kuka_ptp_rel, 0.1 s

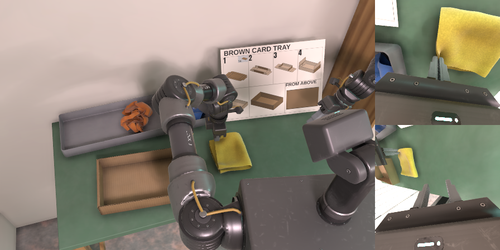R joints 88 42 -92 97 -62 17 -49, 542 -189 161, -2 51 -86, 28 -82 -49, 41. L joints 93 11 -124 76 -58 11 -110, 587 158 37, 0 0 -100, -100 -7 0, 3. Torso joints 801. Base. Camera -242 295 1203, 61 -2 -79, -6 -100 -2

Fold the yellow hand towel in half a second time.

R: PTP_REL {A1 -0.01, A2 -0.03, A3 -0.01, A4 -0.07, A5 0.00, A6 0.02, A7 -0.03}
L: PTP_REL {A1 0.77, A2 0.11, A3 0.40, A4 0.79, A5 -0.58, A6 0.23, A7 0.47}
L: GRIP(2.4)
